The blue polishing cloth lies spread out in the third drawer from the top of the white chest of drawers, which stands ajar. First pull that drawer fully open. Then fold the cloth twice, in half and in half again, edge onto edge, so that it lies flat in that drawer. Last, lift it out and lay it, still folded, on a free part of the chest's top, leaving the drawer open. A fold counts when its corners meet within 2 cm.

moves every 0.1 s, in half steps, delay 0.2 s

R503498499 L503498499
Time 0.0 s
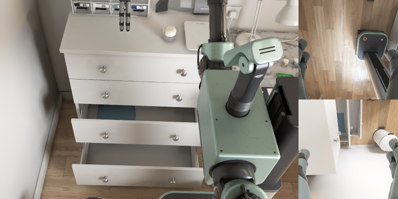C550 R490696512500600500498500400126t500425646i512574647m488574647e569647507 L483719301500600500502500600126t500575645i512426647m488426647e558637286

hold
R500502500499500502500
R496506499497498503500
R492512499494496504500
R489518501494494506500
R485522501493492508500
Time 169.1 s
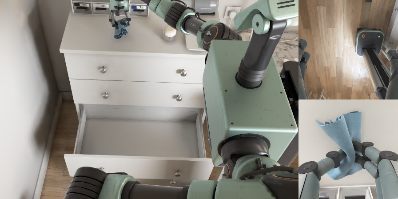C550 R480750566500600499400500502004t500490644i512511646m488511646e544702520 L483689301500600500502500600126t500575645i512426647m488426647e558607286

R503530499 L503498499
R501530498
R501526496
R503516497
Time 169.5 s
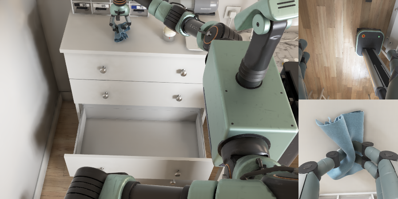C550 R480757567500600500400500502004t500490644i512511646m488511646e543704518 L483689301500600500502500600126t500575645i512426647m488426647e558607286

R503504499
hold
hold
hold
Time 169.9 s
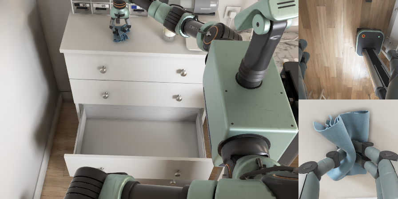C550 R480760567500600500400500502004t500490644i512511646m488511646e543705518 L483689301500600500502500600126t500575645i512426647m488426647e558607286

hold
hold
R503500497
R503502497
R503502499
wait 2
R503504499
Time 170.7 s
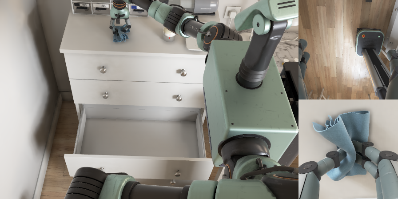C550 R480761567500600500400500502004t500490644i512511646m488511646e543705518 L483689301500600500502500600126t500575645i512426647m488426647e558607286

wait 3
R502498501
hold
R503500499
hold
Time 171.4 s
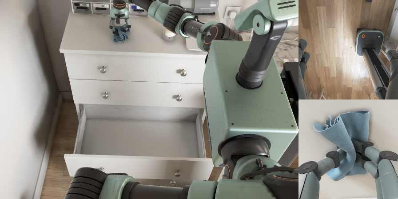C550 R480760567500600500400500502004t500490644i512511646m488511646e543705518 L483689301500600500502500600126t500575645i512426647m488426647e558607286

hold
R503498499
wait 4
R503498499
hold
hold
hold
R503500499t500510495i500491496m500491496
R503504497t500502499i500498499m500497499
R501506496t500494501i500504500m500504500
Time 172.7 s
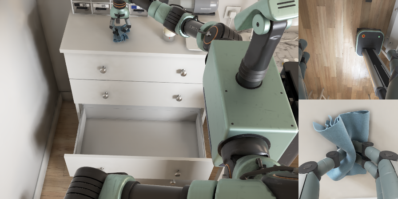C550 R480760567500600500400500502004t500490644i512511646m488511646e543705518 L483689301500600500502500600126t500575645i512426647m488426647e558607286

Rt500492502i500506501m500505501
Rt500492502i500506501m500506501
Rt500492502i500505501m500505501
Rt500489502i500508501m500508501
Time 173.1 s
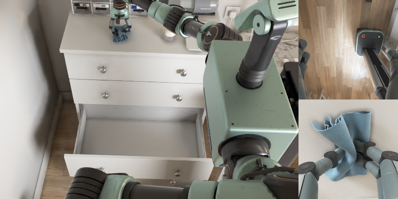C550 R480761567500600500400500502013t500485644i512515646m488515646e543705517 L483689301500600500502500600126t500575645i512426647m488426647e558607286

Rt500489502i500508500m500508500
Rt500490502i500507500m500507500
Rt500491501i500506500m500506500
Rt500489501i500507500m500506500
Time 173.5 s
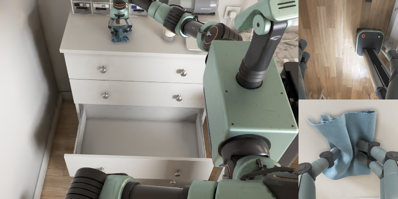C550 R480761567500600500400500502028t500478645i512523646m488523647e542705517 L483689301500600500502500600126t500575645i512426647m488426647e558607286

Rt500489501i500507500m500503500
Rt500488501i500509500m500505500
Rt500489500i500508500m500505500
Rt500488500i500509500m500508500
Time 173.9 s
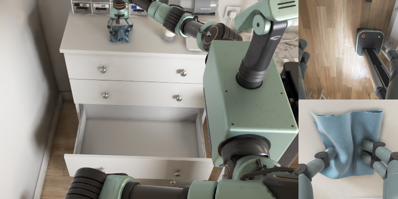C550 R480761567500600500400500502041t500470645i512529646m488527647e542705517 L483689301500600500502500600126t500575645i512426647m488426647e558607286

Rt500489500i500508500m500509500
Rt500490500i500509500m500510500
Rt500490499i500510499m500511499
Rt500491499i500509499m500511499
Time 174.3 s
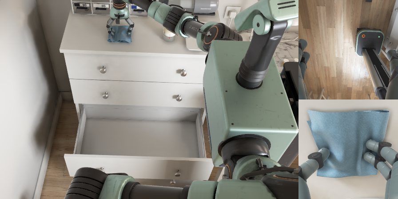C550 R480761567500600500400500502064t500457645i512539646m488537646e542705517 L483689301500600500502500600126t500575645i512426647m488426647e558607286

Rt500491499i500510499m500511499
Rt500493500i500508500m500510500
Rt500493500i500509500m500511500
R503500499t500494500i500507500m500510500
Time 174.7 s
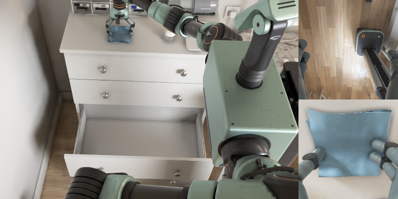C550 R480761567500600500400500502083t500448644i512549645m488547645e543705517 L483689301500600500502500600126t500575645i512426647m488426647e558607286

Rt500503501m500506500
Rt500506501i500501500
Ri500499501m500499501
Rt500503500i500497501m500498500
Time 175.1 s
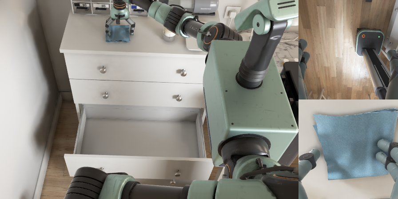C550 R480761567500600500400500502091t500447645i512555645m488555646e543705518 L483689301500600500502500600126t500575645i512426647m488426647e558607286

Ri500496501m500497501
Rt500508500i500490501m500490501
R503500499t500515500i500484501m500485501
Rt500516499i500484500m500484500
Rt500513499i500486500m500487500
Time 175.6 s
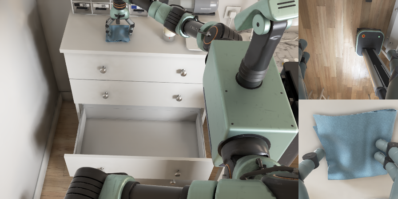C550 R480761567499600500400499502074t500457645i512548647m488548647e543705518 L483689301500600500502500600126t500575645i512426647m488426647e558607286

Rt500512498i500485498m500485498
Ri500488499m500488499
Rt500507499i500490499m500491499
Ri500493500m500494500
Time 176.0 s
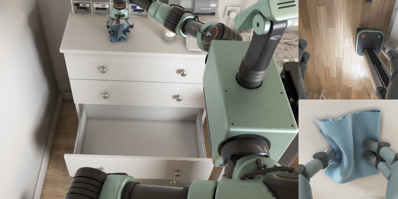C550 R480761567499600500400499502041t500473643i512531645m488531645e543705518 L483689301500600500502500600126t500575645i512426647m488426647e558607286

Rt500502501
Rt500500501i500498501m500498501
Rt500499501
hold
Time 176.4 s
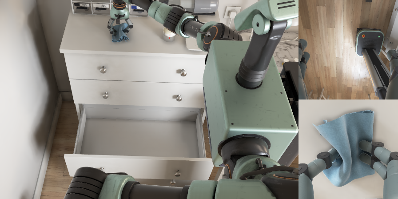C550 R480761567499600500400499502033t500475644i512525646m488526646e543705518 L483689301500600500502500600126t500575645i512426647m488426647e558607286

Rt500497501i500502501m500502501
Rt500494501i500505501m500505501
Rt500492501i500508501m500507501
Rt500493501i500508501m500507501
Rt500496500i500508500m500507500
Ri500506500m500506500
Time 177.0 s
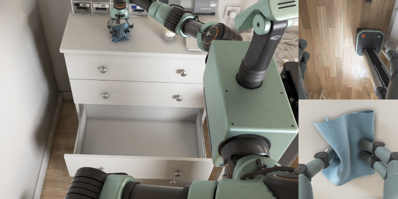C550 R480761567499600500400499502045t500468646i512530646m488530646e543705518 L483689301500600500502500600126t500575645i512426647m488426647e558607286

Ri500505500
Rt500496500i500508500m500508500
hold
Ri500507501m500507501
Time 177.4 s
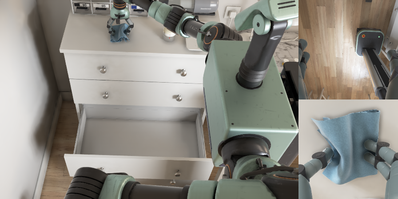C550 R480761567499600500400499502053t500465645i512535646m488535646e543705518 L483689301500600500502500600126t500575645i512426647m488426647e558607286

Rt500498500
Rt500495500i500507501m500507501
Rm500507500
Ri500505500
Rm500503500
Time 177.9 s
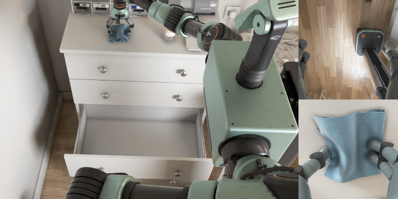C550 R480761567499600500400499502063t500461645i512541647m488541647e543705518 L483689301500600500502500600126t500575645i512426647m488426647e558607286

Rt500495500i500506500m500505500
Rm500505500
hold
Ri500502500m500502500
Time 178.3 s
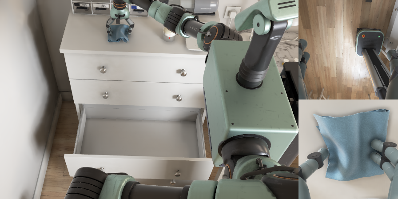C550 R480761567499600500400499502074t500456645i512547647m488547647e543705518 L483689301500600500502500600126t500575645i512426647m488426647e558607286

Rt500496500i500505500m500505500
Rt500496500
Rt500495500i500506500m500506500
hold
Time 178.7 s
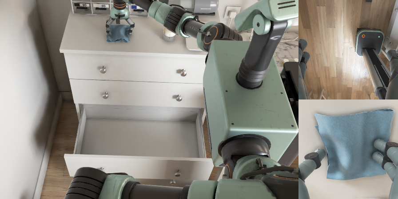C550 R480761567499600500400499502083t500451645i512552647m488551646e543705518 L483689301500600500502500600126t500575645i512426647m488426647e558607286

Rt500496500i500504499m500505500
R503494499t500497500
R503486499m500502500
R501474498i500499500m500500499
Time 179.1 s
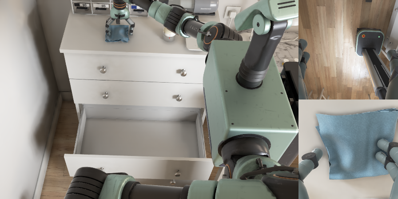C550 R480761567499600500400499502091t500448646i512556646m488556646e543705518 L483689301500600500502500600126t500575645i512426647m488426647e558607286

R503464499i500497501m500497500
R503458497m500497500
R503460497
R503468497m500498500
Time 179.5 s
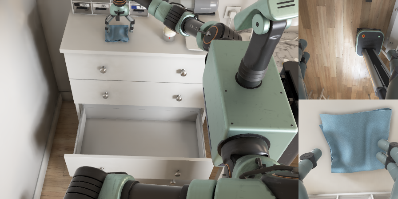C550 R480755567500600500400500502091t500446646i512554646m488555646e543703519 L483689301500600500502500600126t500575645i512426647m488426647e558607286

R503480499i500499500
R503488499
R503494499
hold
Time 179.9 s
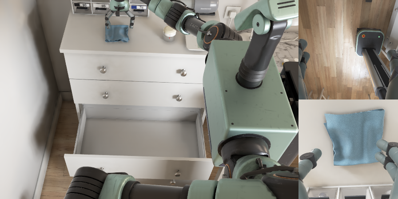C550 R480750567500600500400500502090t500446646i512553647m488553646e543702519 L483689301500600500502500600126t500575645i512426647m488426647e558607286

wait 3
R503498497
hold
hold
R496506507t500503500i500496500m500495500
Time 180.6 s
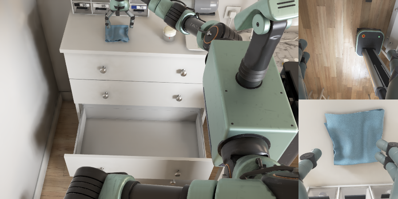C550 R480750567500600500400500502090t500446646i512553647m488553646e544702519 L483689301500600500502500600126t500575645i512426647m488426647e558607286

R489516515t500511500i500488500m500488500
R482522515t500508500i500495500m500495500
R485522514502500501500t500499500i500501500m500500501
R491520508t500496500i500497500m500496500
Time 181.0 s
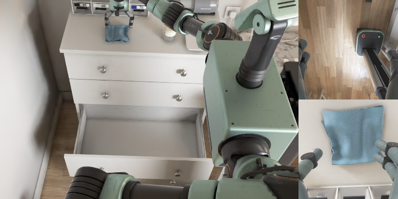C550 R479753569500600499400500502077t500452646i512547647m488546646e537701517 L483689301500600500502500600126t500575645i512426647m488426647e558607286

R499518502t500500499i500495500m500495500
R502516501t500504500i500495500
R503516499t500505500i500497500
R503516497t500504500
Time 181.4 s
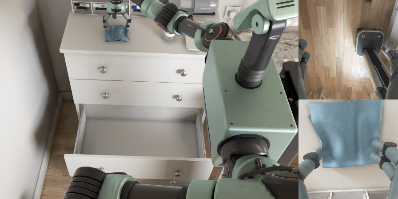C550 R476757571500600500400500502076t500451645i512545647m488543646e534700515 L483689301500600500502500600126t500575645i512426647m488426647e558607286

R503516497t500503500
R501508498t500501500i500499500m500498500
hold
R503504499m500499500
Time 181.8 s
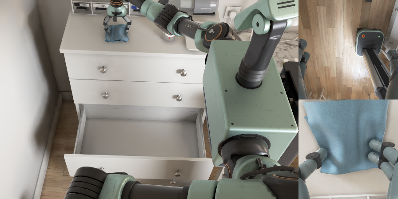C550 R477761571500600500400500502069t500456645i512542647m488542646e533701515 L483689301500600500502500600126t500575645i512426647m488426647e558607286

R504504499500498500500t500499500i500502500m500502500
R506504500t500498500i500503500m500504500
Rt500497500i500505500m500505500
R507504498t500496500i500505500m500506500
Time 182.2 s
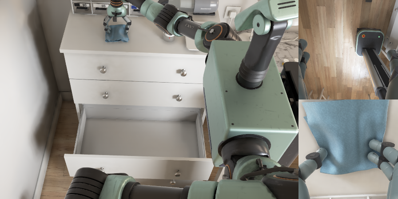C550 R477761571500600501400500501070t500455645i512543646m488542646e533701515 L483689301500600500502500600126t500575645i512426647m488426647e558607286

R507504498t500495500i500505500m500506500
R506504500500498500500t500493500i500506500m500507500
R506504500i500506500m500506500
Rt500494500
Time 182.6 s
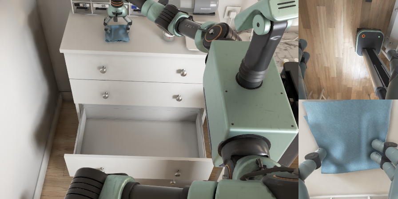C550 R477761571500600501400500501077t500453645i512547646m488547646e534702515 L483689301500600500502500600126t500575645i512426647m488426647e558607286

Rt500496501
Rt500500501
Rt500503500m500501500
Rt500504500i500500501
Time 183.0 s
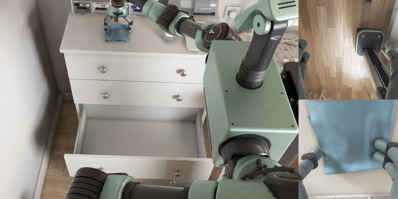C550 R478761571499600501400499500088t500446646i512551646m488552646e535702515 L483689301500600500502500600126t500575645i512426647m488426647e558607286

Ri500498501m500499501
Rm500498500
hold
R503494497i500499500m500499500
R503480497t500499500i500501500m500501500
R504466499t500497500i500502500m500502500
R508456496t500496500i500503500
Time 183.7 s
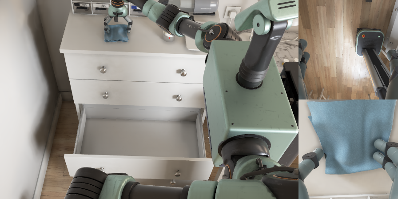C550 R478760571499600501400499500084t500450646i512550647m488550646e535702516 L483689301500600500502500600126t500575645i512426647m488426647e558607286

R508462494500496500500m500502500
R508476494500486500500
R508490496498476499500
R506494494498466499500
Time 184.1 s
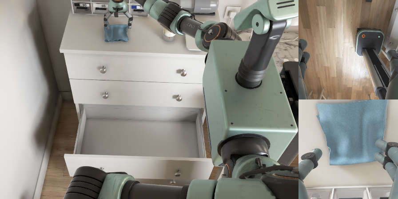C550 R478754571500600501400500499089t500446646i512552647m488552646e537701517 L483689301500600500502500600126t500575645i512426647m488426647e558607286

R506494494500464500500
R510494495502464501500
R511494493500462500500
R513492494500462500500
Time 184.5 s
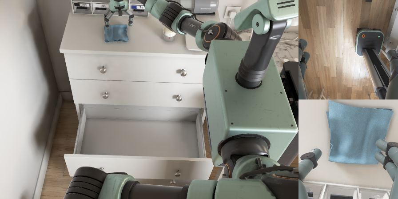C550 R479752570500600500404500474090t500446646i512553647m488553646e540701518 L483689301500600500502500600126t500575645i512426647m488426647e558607286

R511494493500462500500
R511496493500464500500
R511496493500464500500
R511494493500464500500
